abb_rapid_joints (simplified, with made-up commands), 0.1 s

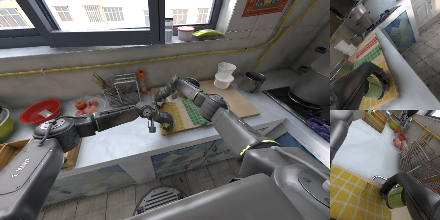R joints 67 15 -61 32 94 -67 -71, 630 -130 40, 0 -2 -100, 26 97 -2, 0, tips 16 42 122, 23 56 125, 6 57 124, -10 40 65, -21 39 59. L joints 73 9 -98 77 94 -39 -29, 443 -127 40, 0 -5 -100, -1 100 -5, 1, tips 15 -41 123, 23 -56 124, 6 -56 124, -10 -40 65, -21 -39 59. Torso joints 422. Base. Head -15 48. Camera 100 -21 609, 64 -17 -74, -26 -97 0
T_ROB_R: MoveAbsJ [67.1,14.7,-61.5,31.9,93.8,-67.1,-70.7], v10, fine, tool0;
T_ROB_R: g_MoveTo 0.0;
T_ROB_R: Set_thumb [15.8,42.1,122.5];
T_ROB_R: Set_index [23.1,56.3,124.5];
T_ROB_R: Set_middle [6.1,56.9,124.2];
T_ROB_R: Set_ring [-10.0,40.1,65.2];
T_ROB_R: Set_little [-21.2,39.1,58.9];
T_ROB_L: MoveAbsJ [73.2,8.9,-98.0,76.9,94.1,-39.4,-28.6], v10, fine, tool0;
T_ROB_L: g_MoveTo 0.6;
T_ROB_L: Set_thumb [15.4,-40.5,122.7];
T_ROB_L: Set_index [23.2,-56.1,124.0];
T_ROB_L: Set_middle [6.1,-56.1,124.1];
T_ROB_L: Set_ring [-9.5,-40.2,64.9];
T_ROB_L: Set_little [-21.1,-39.1,58.6];
Set_torso [421.9];
Set_base [0.0,0.0,0.0];
Set_head [-15.0,48.0];

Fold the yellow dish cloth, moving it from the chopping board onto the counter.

T_ROB_R: MoveAbsJ [67.1,14.6,-61.5,31.8,93.7,-67.0,-70.8], v20, fine, tool0;
T_ROB_R: Set_thumb [15.8,40.1,123.5];
T_ROB_R: Set_index [23.1,57.3,124.5];
T_ROB_R: Set_middle [6.1,57.9,124.2];
T_ROB_R: Set_ring [-10.0,40.1,66.2];
T_ROB_R: Set_little [-21.2,39.1,59.9];
T_ROB_L: MoveAbsJ [73.2,8.9,-98.0,76.9,94.1,-39.4,-28.7], v10, fine, tool0;
T_ROB_L: Set_thumb [16.4,-49.5,119.7];
T_ROB_L: Set_index [22.2,-52.1,123.0];
T_ROB_L: Set_middle [6.1,-51.1,122.1];
T_ROB_L: Set_ring [-9.5,-41.2,62.9];
T_ROB_L: Set_little [-21.1,-39.1,56.6];
Set_base [0.0,-0.1,0.0];
Set_head [-15.1,47.9];
